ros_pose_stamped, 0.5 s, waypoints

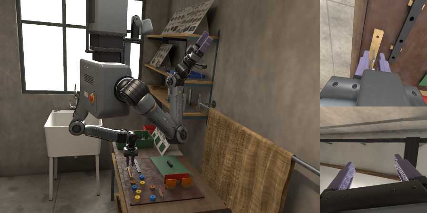R 394 -308 963, 26 -46 85, 53 80 27, 94. L 263 166 74, 0 0 -100, 96 -28 0, 24. Base. Camera -490 -1187 914, 57 79 -25, 82 -57 8
right_pose: {position: {x: 0.3944, y: -0.3075, z: 0.9629}, orientation: {x: 0.195, y: 0.191, z: -0.246, w: 0.930}}
right_gripper: {position: 0.0940}
left_pose: {position: {x: 0.2625, y: 0.1655, z: 0.0742}, orientation: {x: -0.800, y: -0.600, z: 0.000, w: 0.001}}
left_gripper: {position: 0.0236}
base: {forward: 0.0000, left: 0.0000, turn_left: 0.000}

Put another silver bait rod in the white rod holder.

right_pose: {position: {x: 0.3944, y: -0.3075, z: 0.9630}, orientation: {x: 0.195, y: 0.191, z: -0.246, w: 0.930}}
left_pose: {position: {x: 0.2628, y: 0.1657, z: 0.0745}, orientation: {x: -0.800, y: -0.600, z: 0.000, w: 0.001}}
left_gripper: {position: 0.0000}
base: {forward: 0.0001, left: 0.0000, turn_left: 0.000}
